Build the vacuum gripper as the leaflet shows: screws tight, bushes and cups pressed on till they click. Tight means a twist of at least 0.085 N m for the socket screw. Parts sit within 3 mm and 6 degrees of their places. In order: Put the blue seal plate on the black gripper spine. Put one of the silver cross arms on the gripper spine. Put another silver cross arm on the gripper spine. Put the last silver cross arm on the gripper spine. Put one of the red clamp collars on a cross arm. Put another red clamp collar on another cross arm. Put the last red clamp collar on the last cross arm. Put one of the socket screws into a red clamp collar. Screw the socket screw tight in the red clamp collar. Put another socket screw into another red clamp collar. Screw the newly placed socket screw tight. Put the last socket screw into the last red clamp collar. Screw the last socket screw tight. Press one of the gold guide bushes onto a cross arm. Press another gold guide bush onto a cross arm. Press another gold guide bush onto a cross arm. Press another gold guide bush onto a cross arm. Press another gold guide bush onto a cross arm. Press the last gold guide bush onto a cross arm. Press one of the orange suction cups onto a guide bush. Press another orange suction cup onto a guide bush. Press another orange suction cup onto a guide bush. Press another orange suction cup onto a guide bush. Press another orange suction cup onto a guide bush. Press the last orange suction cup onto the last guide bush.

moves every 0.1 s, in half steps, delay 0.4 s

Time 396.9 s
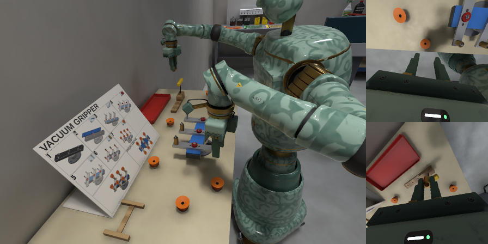C533 R482590530500600500561500579016e549549559 L522596354499600500541500591038e573553305

R489488400
R496496398499498502500
R502502398
R510510399
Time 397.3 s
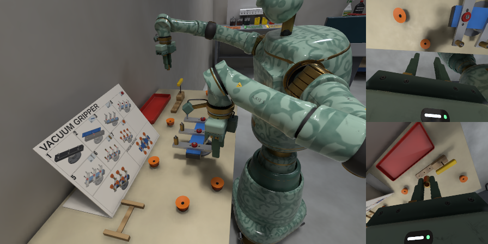C533 R476582510501600500561499579016e539543546 L522596354499600500541500591038e573553305

R517514399
R524518402498498499500
R530522404
R536526409
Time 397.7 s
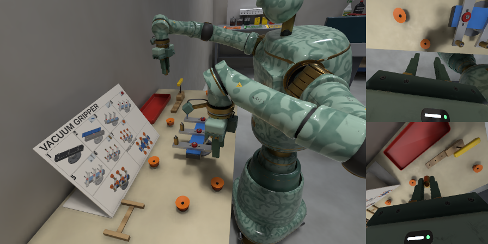C533 R476582487500600501560500580016e531542534 L522596354499600500541500591038e573553305

R540528410
R546530413
R551530417499498502500
R551532421e491534456
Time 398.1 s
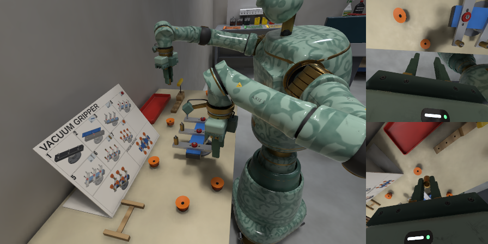C533 R482586465500600500560500580016e527545522 L522596354499600500541500591038e573553305

R551532427
R543526443
R531518463
R517508483
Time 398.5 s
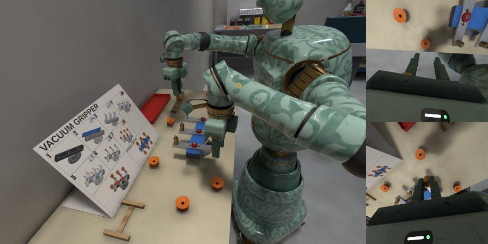C533 R492593446499600500559500581016e524550512 L522596354499600500541500591038e573553305

R506500496
hold
hold
hold
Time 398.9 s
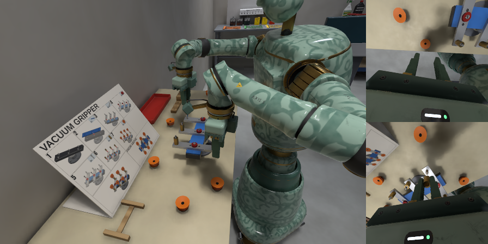C533 R500599435500600500559500581016e522556504 L522596354499600500541500591038e573552305

R499518502501498498500
R499536502
R500538500
R500530500
R502524501
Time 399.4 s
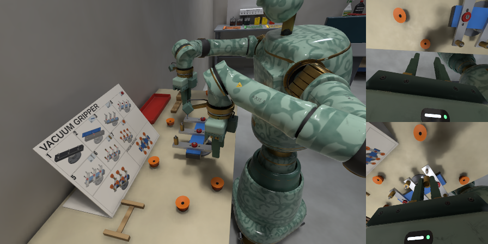C533 R500599435500600500559500581016e522556503 L522596354499600500541500591038e573552305

R502520501
R502524501
R500530500
R500530500
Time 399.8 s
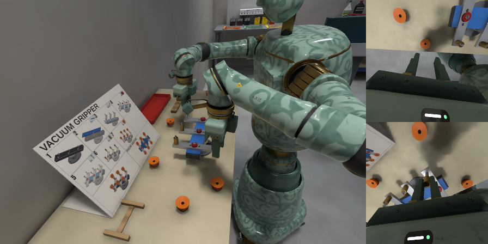C533 R500607435501600500558500581016e522561503 L522596354499600500541500591038e573552305

R502526501
R502520501
R502520501
hold
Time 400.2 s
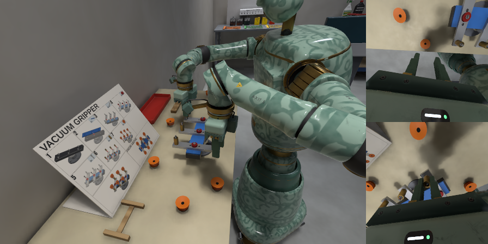C533 R500613435501600500558499581016e522565504 L522596354499600500541500591038e573552305

R502520501
hold
hold
R502512501
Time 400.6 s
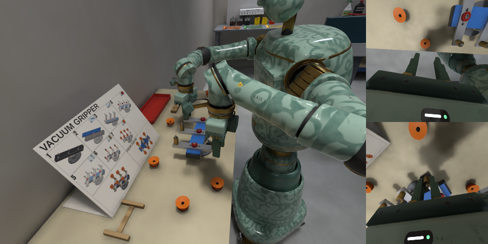C533 R500615435500600500558500581016e523567504 L522596355499600500541500591038e573552305

R502506501
R502500501
R502496501
R502494501
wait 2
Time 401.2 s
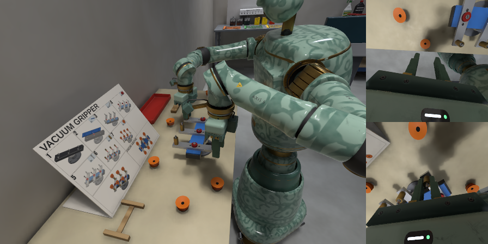C533 R500615435500600500558500581016e523567504 L522596354499600500541500591038e573552305

R502494501502500501522 L502500501500500500526
hold
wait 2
R500488500 L490502505
R500466500 L474510514500498500500
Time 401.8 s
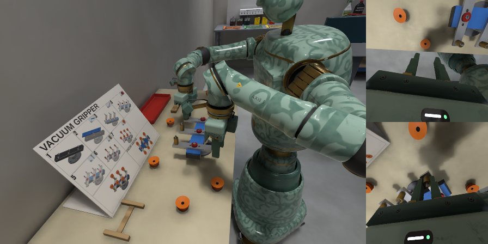C533 R500615435500600500558500581030e523566504 L522596354499600500541500591049e573552305

R502444505 L452518527500496500500
R506432517 L431526536500494500500
R512436541e503468537 L418532542499492502500
R524448571499500497500 L413534544499492502500e418482546
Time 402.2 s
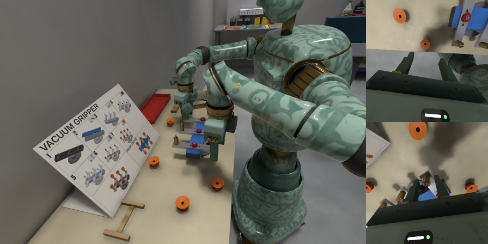C533 R500613435500600501558499581038e522565504 L521596355499600500541500591064e572552305

R531464593 L412532546499492502500
R534476603 L414530547501492503500
R536486603 L413532544501492503500
R536490603 L413534544501492503500
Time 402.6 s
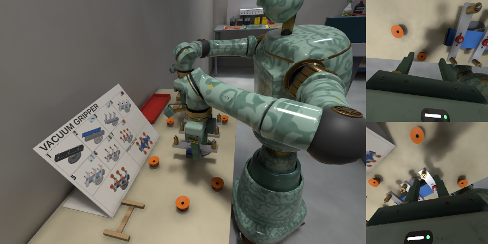C533 R501600440500600501558500581038e523557508 L507602362500600500537500593064e558549312

R535494605 L413532544501492503500
R535496605 L415530543500494504500
R535498605 L428526539500494504500
R535502605 L447520527
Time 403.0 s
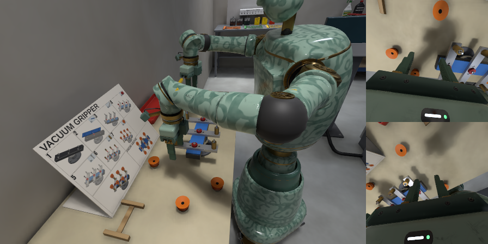C533 R508594461500600500558500581038e528555529 L487610371501600500531500595064e541548324

R535502605 L468510516499496502500
R536502603 L486502508
R538504604 L497500501501500503500
R535508605
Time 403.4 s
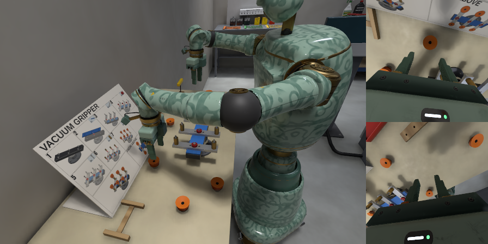C533 R515593484500600500558500581038e540555551 L469617380501600500526500596064e528552340

R535508605501500498500
R534508603
R531508589
R524506567
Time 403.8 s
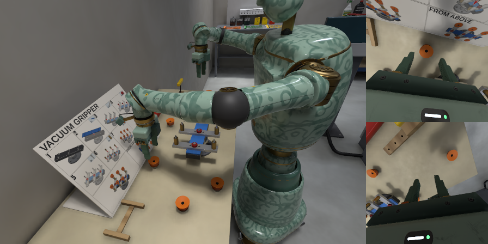C533 R523594508500600500558500581038e560555568 L465618383500600500525500597064e525553344

R515504540
R506502517
hold
hold
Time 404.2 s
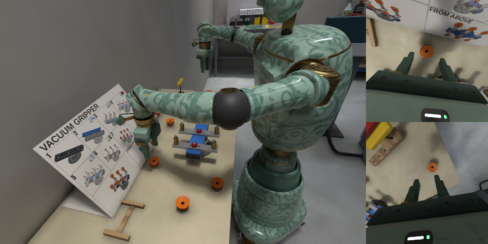C533 R530595529500600499558500581038e582556577 L465618383500600500525500597064e525553344

hold
L501524498
L501550498
L501564498
